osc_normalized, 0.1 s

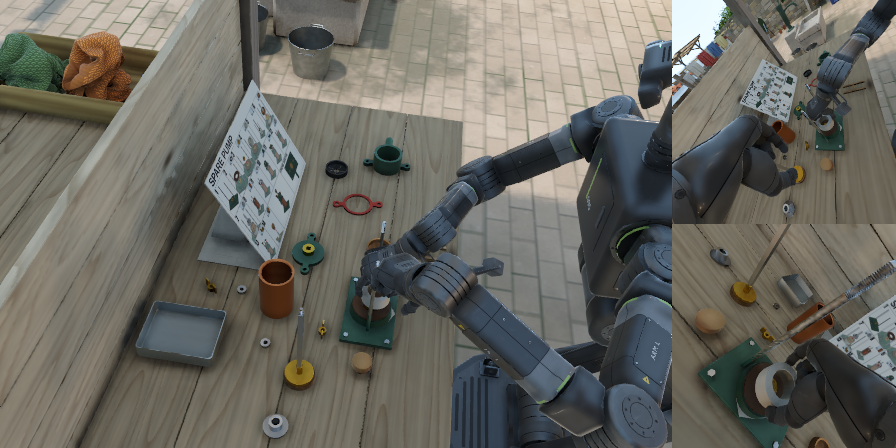R 490 85 844, 2 -9 -100, 96 26 -1, 39, tips 15 9 124, 15 81 125, 6 45 63, -10 43 56, -22 42 51. L 448 306 1103, 4 -8 -100, -53 85 -9, 14, tips 15 -26 124, 15 -67 125, 7 -43 74, -10 -40 66, -22 -40 59. Base. Camera 499 1033 2000, 7 -70 -71, -99 -16 6

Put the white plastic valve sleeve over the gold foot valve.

[0.000, 0.000, 0.000, 0.000, 0.000, 0.000, 0.51, 0.000, 0.000, 0.000, 0.000, 0.000, 0.000, 0.000, 0.000, 0.000, 0.000, 0.000, 0.000, 0.000, 0.000, 0.000, 0.000, 0.000, 0.000, 0.000, 0.000, 0.000, 0.71, 0.000, 0.000, 0.000, 0.000, 0.000, 0.000, 0.000, 0.000, 0.000, 0.000, 0.000, 0.000, 0.000, 0.000, 0.000, 0.000, 0.000, 0.000]
